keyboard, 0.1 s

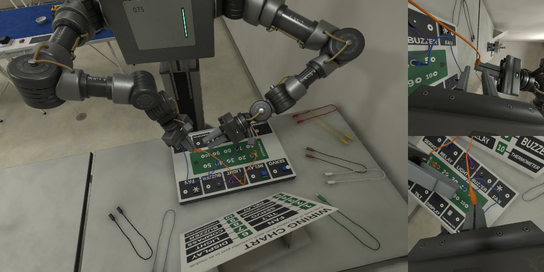R -88 651 400, 38 91 -18, -44 0 -90, 2. L -25 635 410, -87 37 -33, -42 -90 10, 27. Base. Camera 831, -5 82 57, 100 6 0

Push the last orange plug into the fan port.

R> x2
